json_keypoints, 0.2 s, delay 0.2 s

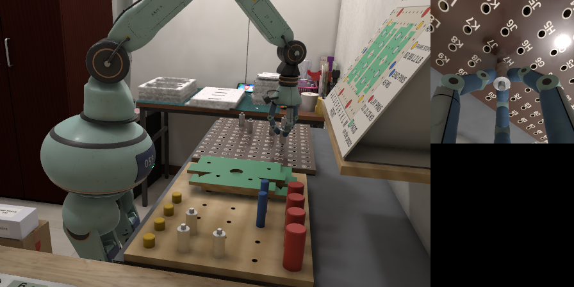R 500 173 951, 0 0 -100, -31 95 0, 15, tips 0 -17 146, 14 8 146, -12 7 145. Base. Camera 500 -1054 1311, -17 93 -32, 98 19 3
{"arm": {"points": [499.8, 172.8, 1071.2, 505.0, 155.8, 951.2, 494.1, 189.5, 951.2], "thumb": [0.0, -17.0, 145.6], "index": [14.4, 7.5, 146.1], "middle": [-11.7, 7.2, 145.3]}, "base": [0.0, 0.0, 0.000]}

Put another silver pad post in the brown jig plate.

{"arm": {"points": [501.2, 177.6, 1067.7, 503.2, 165.8, 947.9, 497.1, 184.8, 947.6], "thumb": [0.0, 2.7, 135.1], "index": [-11.0, -10.0, 127.9], "middle": [10.4, -5.6, 129.2]}}
